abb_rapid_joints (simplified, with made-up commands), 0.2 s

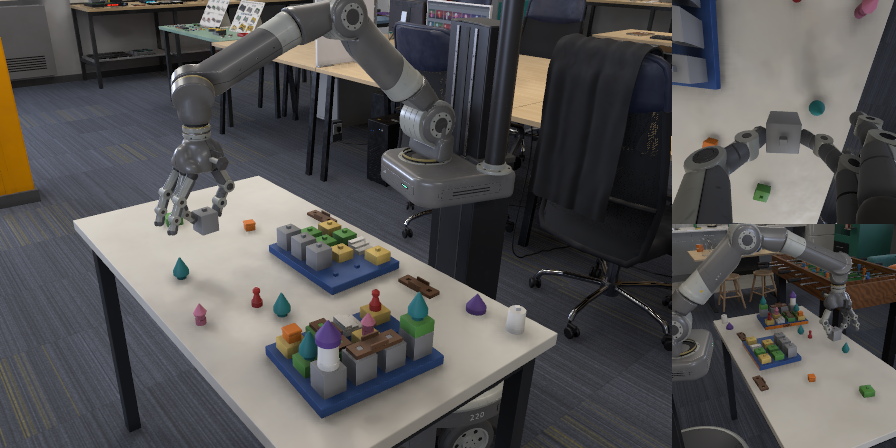R joints -7 38 6 76 -26 77 -29, 696 123 141, 1 0 -100, 93 36 1, 38, tips 0 -33 175, 30 94 177, 0 29 178, -30 95 176. Torso joints 630. Base. Camera 855 1399 684, -32 -85 -42, -94 35 0
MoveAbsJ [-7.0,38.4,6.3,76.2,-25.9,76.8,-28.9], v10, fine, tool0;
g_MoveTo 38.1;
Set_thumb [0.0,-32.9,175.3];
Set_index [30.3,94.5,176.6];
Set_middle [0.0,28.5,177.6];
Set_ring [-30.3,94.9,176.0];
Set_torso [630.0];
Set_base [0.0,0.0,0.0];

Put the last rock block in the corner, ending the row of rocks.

MoveAbsJ [-9.5,34.2,6.7,83.0,-24.7,74.0,-23.7], v300, fine, tool0;
g_MoveTo 23.3;
Set_thumb [0.0,-19.3,171.5];
Set_index [30.3,94.4,176.7];
Set_middle [0.0,8.5,171.0];
Set_ring [-30.3,94.8,176.1];
Set_base [0.2,0.0,0.0];
